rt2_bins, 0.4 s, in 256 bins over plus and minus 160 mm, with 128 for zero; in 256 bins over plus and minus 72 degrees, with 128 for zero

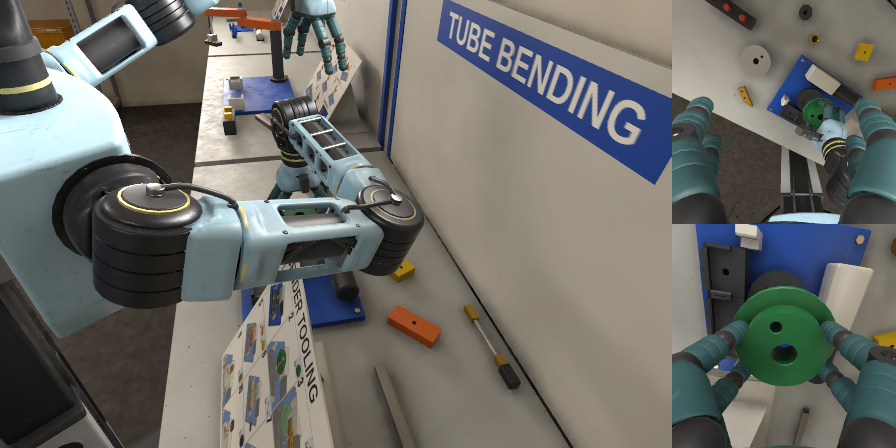R 422 -16 165, 0 0 -100, 92 -38 0, 56, tips 20 -35 130, 19 37 131, -19 36 131, -19 -35 131. L 563 94 436, 0 0 -100, 0 -100 0, 112, tips 19 66 131, 19 -66 131, -19 -66 131, -19 66 131. Base. Camera 0 -564 685, 55 57 -62, 73 -69 2

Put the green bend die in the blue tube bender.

0 125 134 122 128 128 148 160 128 128 128 129 128 128 129 128 128 129 128 128 128 128 128 128 128 128 0 128 128 128 128 128 128 128 128 128 128 128 128 128 128 128
